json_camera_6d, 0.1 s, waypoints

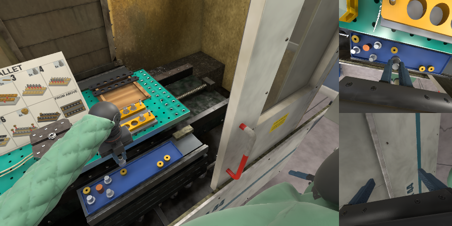R 546 308 862, -44 -4 90, 40 89 23, 110. L -175 159 710, 4 72 70, 83 -41 38, 16. Base. Camera 1568, -4 -72 -70
{"right": {"position": [0.546, 0.308, 0.862], "rotation": [0.805, -0.458, 0.377, 0.397, 0.888, 0.232], "gripper": 0.110}, "left": {"position": [-0.175, 0.159, 0.710], "rotation": [-0.558, -0.562, 0.611, 0.829, -0.414, 0.376], "gripper": 0.016}, "base": [0.000, 0.000, 0.000]}

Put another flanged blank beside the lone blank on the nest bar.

{"right": {"position": [0.547, 0.308, 0.863], "rotation": [0.805, -0.458, 0.377, 0.397, 0.888, 0.233], "gripper": 0.110}, "left": {"position": [-0.165, 0.082, 0.729], "rotation": [-0.555, -0.565, 0.611, 0.831, -0.411, 0.374], "gripper": 0.000}, "base": [0.000, 0.000, 0.000]}
